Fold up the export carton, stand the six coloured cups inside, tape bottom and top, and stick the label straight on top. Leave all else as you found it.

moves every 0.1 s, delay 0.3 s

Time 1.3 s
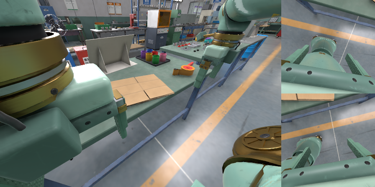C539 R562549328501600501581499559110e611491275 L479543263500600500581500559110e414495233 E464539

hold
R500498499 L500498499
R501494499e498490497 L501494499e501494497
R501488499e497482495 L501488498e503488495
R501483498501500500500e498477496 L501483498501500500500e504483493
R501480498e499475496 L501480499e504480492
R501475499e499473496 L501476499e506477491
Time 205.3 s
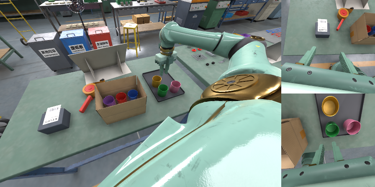C552 R538598364507599490589498546024e594543332 L390571254492582557599500513070e387549154 E458552

R532541507495497497500
R529538507495498497500
R517522504
R506508501
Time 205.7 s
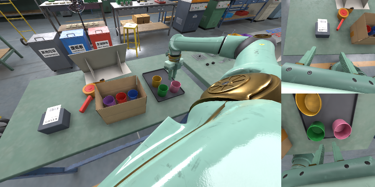C552 R556616369513597481586499551024e597542330 L390571254492582557599500513070e387549154 E458552

hold
hold
hold
hold
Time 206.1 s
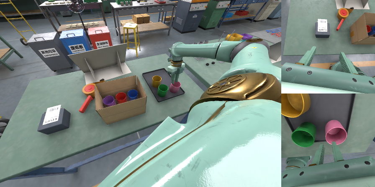C552 R561622370514597479586499552024e596544330 L390571254492582557599500513070e387549155 E458552

R498513499500499500500
R497527498
R498529498
R499523498
R500512498
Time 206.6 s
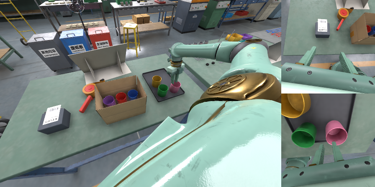C552 R560624370514597479585499552024e595546330 L390571254492582557599500513070e387549155 E458552

hold
hold
hold
R500500500500500500476
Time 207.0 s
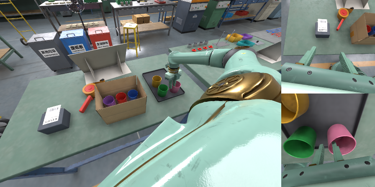C552 R559634369514597479585499552024e593551331 L390571254492582557599500513070e387549154 E458552

hold
hold
hold
R500487500
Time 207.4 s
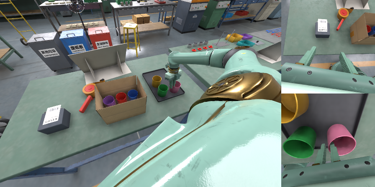C552 R560634369514597479585498552006e593551331 L390571254492582557599500513070e387549155 E458552

R500465500
R500449500
R500446499
R500458499
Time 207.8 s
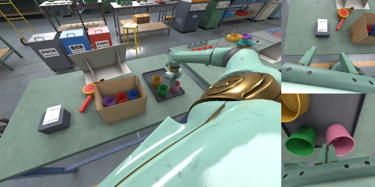C552 R560627369514597479585498552006e595547330 L390571254492582557599500513070e387549154 E458552

R500481500
hold
hold
hold
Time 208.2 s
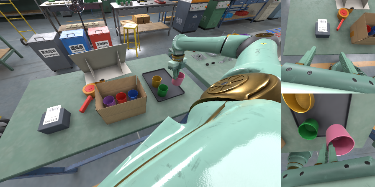C552 R560610369514597479585498552006e598540329 L390571254492582557599500513070e387549155 E458552

hold
hold
R501499499
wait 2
R500499500
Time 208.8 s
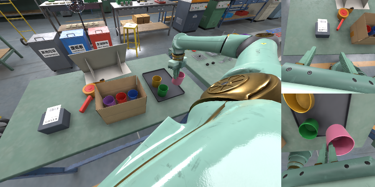C552 R560610369514597479585499552006e598540329 L390571254492582557599500513070e387549154 E458552

hold
R498496499
R489481493500502500500
R479464488500503500500
R474456485500503500500
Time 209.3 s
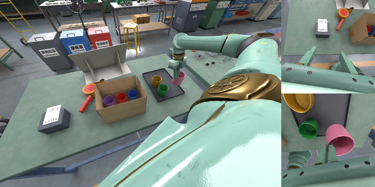C552 R559610369514597479585499552006e598540329 L390571254492582557599500513070e387549154 E458552

R473456485500503500500
R470460483499503500500
R466464480499503500500
R461471477500503500500
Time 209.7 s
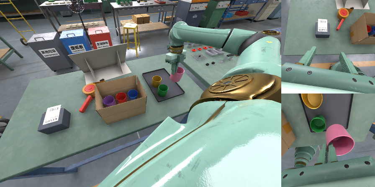C552 R549593363513597479588498548006e597538329 L390571254492582557599500513070e387549155 E458552

R457478475500503500500e477507517
R454486475499503500500e472502519
R452492476499504500500e469500519
R453496474500504500500e469497517
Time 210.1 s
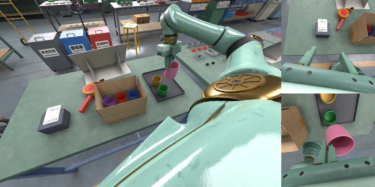C552 R535581355512597479590498544006e592543333 L390571254492582557599500513070e387549155 E458552

R454496473500503501500e467494516
R455495473500503501500e465490515
R454495473500503500500e461491514
R454497474500503501500e460495511
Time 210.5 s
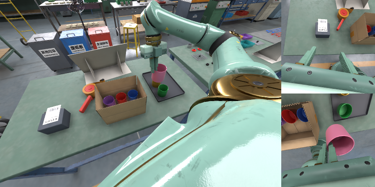C552 R512578342512597478592498539006e575542343 L390571254492582557599500513070e387549155 E458552

R456501475499503501500
R466516481
R476533487500502501500
R488545494
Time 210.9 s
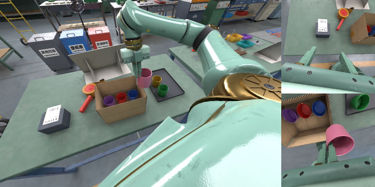C552 R492577331511597477594498535006e557540348 L389571254492582557599500513070e387550155 E458552

R497550498e500535496
R500552499
R500553499
R499553500
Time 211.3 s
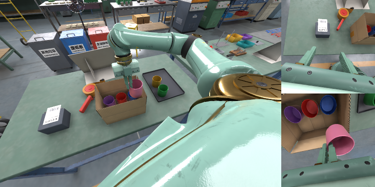C552 R485592327510597477594498534006e552547348 L389571254492582557599500513070e387549154 E458552

R499551501
R499546500
R500540500e499525489
R500532500
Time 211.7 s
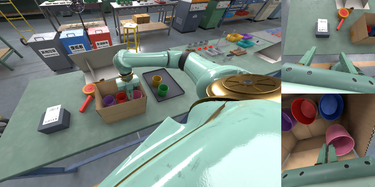C552 R485618327510597476594499534006e552564344 L390571254492582557599500513070e387549155 E458552

R500524501
R501513501
R501504500500500500514
R501502500500500500510
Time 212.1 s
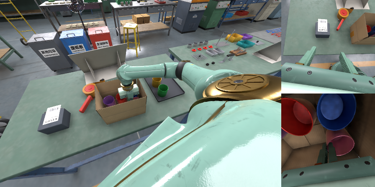C552 R484633328510597477594499534006e552573340 L390571254492582557599500513070e387549155 E458552

hold
hold
R500497499
R500485499
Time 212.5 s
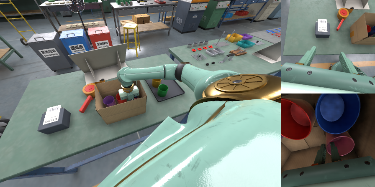C552 R484634328510597477594499533016e552573340 L390571254492582557599500513070e387549155 E458552

R500471499
R501458499
R501450500
R501446500
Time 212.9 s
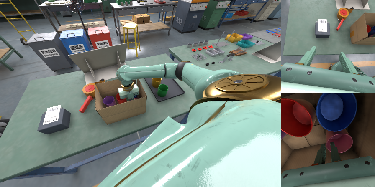C552 R484627327509597477594499533016e552570342 L390571254492582557599500513070e387549154 E458552

R501446500
R500445499e496470508
R500449499e496472506
R500469499
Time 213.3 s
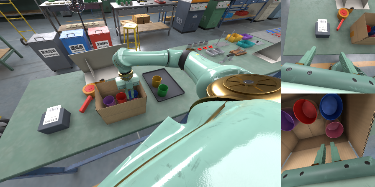C552 R485607328509597477594499533016e553560345 L390571254492582557599500513070e387549155 E458552

R501490500
hold
hold
R516499516500498500508
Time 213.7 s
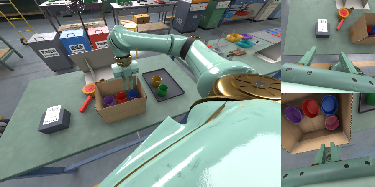C552 R485590328509597477594499533016e552549348 L390571254492582557599500513070e387549155 E458552

R532498534500497500500
R538499539500497500500
R537500538500497500500
R536501539500497499500
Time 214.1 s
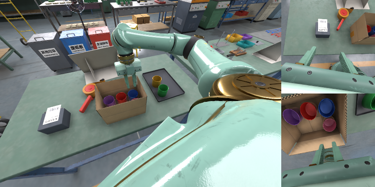C552 R490590333510597477594499535024e555548348 L390571254492582557599500513070e387549155 E458552

R536501540500497499500e522501493
R536503541501496500500
R536508542501496500500
R533515539501497499500
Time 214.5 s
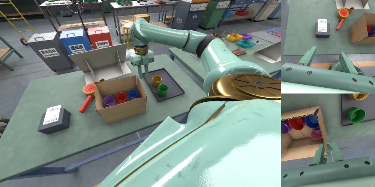C552 R508590352511597477592499540024e570546344 L390571254492582557599500513070e387549155 E458552

R531523536501497499500
R528529534501496500500
R526533532501496500500
R524535531501497500500
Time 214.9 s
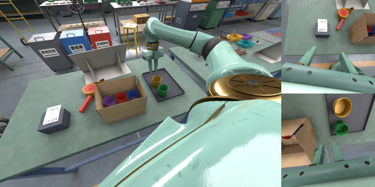C552 R521595368512597478590499544024e575547343 L390571254492582557599500513070e387549154 E458552

R522536530501497500500
R523536531501496499500
R522534530501496499500
R513520518
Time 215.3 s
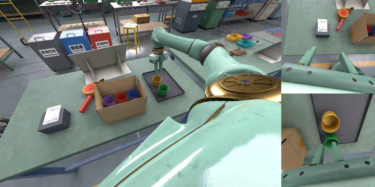C552 R532610382513597478587499549024e574553342 L390571254492582557599500513070e387549154 E458552

R504507505
R500500501502500500500
hold
R500502500
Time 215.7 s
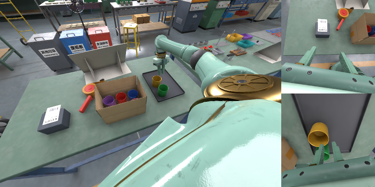C552 R539621392514596478585499552024e567559342 L390571254492582557599500513070e387549154 E458552

R500515500
R499527501
R499528500
R500522500
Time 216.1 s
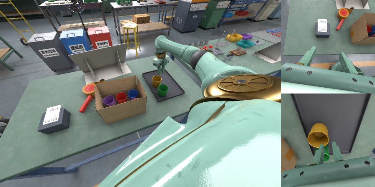C552 R539623392514597479585498552024e567559343 L390571254492582557599500513070e387549154 E458552

R501512500
hold
hold
hold
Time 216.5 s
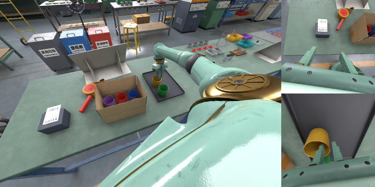C552 R539634392514597479585499552024e563565342 L390571254492582557599500513070e387549154 E458552

hold
R500500499500500500476
hold
hold
hold
